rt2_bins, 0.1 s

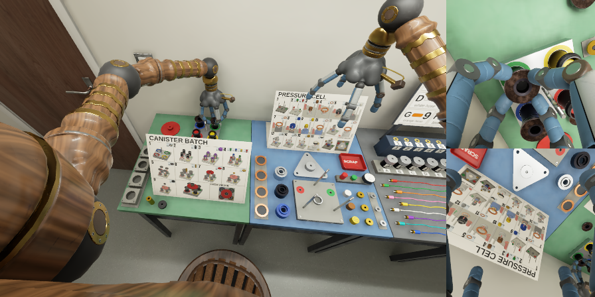R 750 -215 1236, 0 0 -100, 0 100 0, 195, tips 0 -110 179, 109 0 179, 0 109 179, -109 0 179. L 792 291 935, -16 -12 -98, -78 -59 20, 36, tips 0 27 176, 32 2 178, 0 -29 176, -34 2 178. Base. Camera 108 22 1715, 54 18 -82, 31 -95 0

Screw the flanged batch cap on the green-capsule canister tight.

0 128 128 128 128 128 128 0 128 128 128 128 128 128 128 128 128 128 128 128 126 127 125 128 128 128 227 128 128 128 128 128 128 128 128 128 128 128 128 128 128 128
